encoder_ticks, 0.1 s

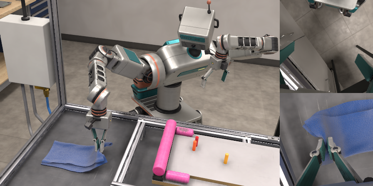R joints 30 121 -12 70 -84 96 -9, 543 -770 870, 6 -4 -100, -68 -74 -1, 8. L joints 155 9 -78 103 -94 121 -121, 437 -16 947, -12 0 -99, 0 100 0, 144. Torso joints 66. Camera 1588 -1242 1831, -72 47 -51, 52 85 4
2392,3430,1915,2843,1097,3137,1940,8,3811,2148,1165,3218,977,3419,674,144,66

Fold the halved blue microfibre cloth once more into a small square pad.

2408,3459,1881,2758,1105,3213,1822,4,3811,2148,1164,3218,977,3419,674,144,66
